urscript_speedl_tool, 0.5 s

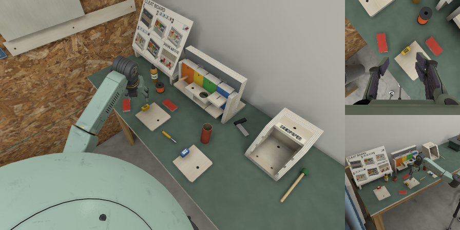R -179 636 610, -2 94 35, 100 1 4, 66. Base. Camera 784, -2 79 62, 100 3 0

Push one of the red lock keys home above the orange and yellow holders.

speedl(in_tool([0.009, -0.149, 0.112, 0.06, 0.04, -0.21]), a=5)
rq_move(115)
set_base([0.000, 0.000, 0.000])
